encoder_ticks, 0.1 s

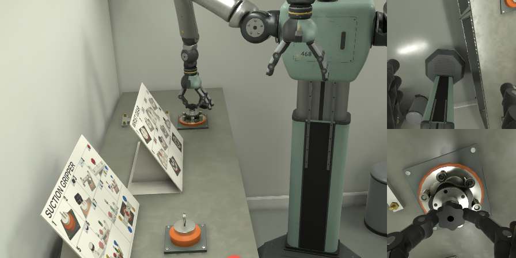R joints 8 122 -131 119 26 6 -24, -112 -568 88, 0 0 -100, -8 100 0, 25, tips 0 -23 144, 23 87 141, 0 19 146, -23 85 142. L joints 147 -4 -121 85 -60 60 -91, 482 -55 452, 0 0 -100, 0 -100 0, 126, tips 0 76 145, 23 -74 147, 0 -74 147, -23 -74 147. Torso joints 821. Base. Camera 1694 52 826, -86 -30 -41, -30 95 -5
2142,3439,559,3400,2348,2119,1772,25,0,-23,144,23,87,141,0,19,146,-23,85,142,3723,2007,670,3014,1363,2730,1007,126,0,76,145,23,-74,147,0,-74,147,-23,-74,147,821,0,0,2048

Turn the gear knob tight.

2185,3463,553,3406,2302,2122,2088,10,0,-5,137,23,84,142,0,-9,134,-23,79,145,3723,2007,670,3014,1363,2729,1007,126,0,76,145,23,-74,147,0,-74,147,-23,-74,147,821,0,0,2048
